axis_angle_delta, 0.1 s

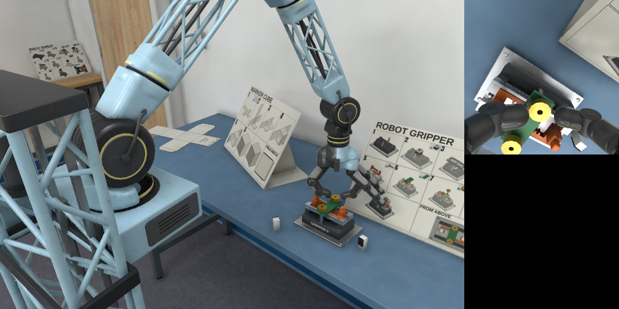R 607 -233 93, 1 -2 -100, 40 -92 3, 26, tips 0 -26 157, 30 125 156, 0 24 160, -30 124 157. Base. Camera -289 -628 717, 67 60 -44, 64 -77 -6

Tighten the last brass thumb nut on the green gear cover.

position: 0.0 -0.1 0.0; rotation: -0.06 -0.21 -0.98 0.3; gripper: 2.7; thumb: 0.0 0.0 0.1; index: 0.0 0.0 0.0; middle: 0.0 0.0 0.1; ring: 0.0 0.0 0.0
base: 0.0 0.0 0.0
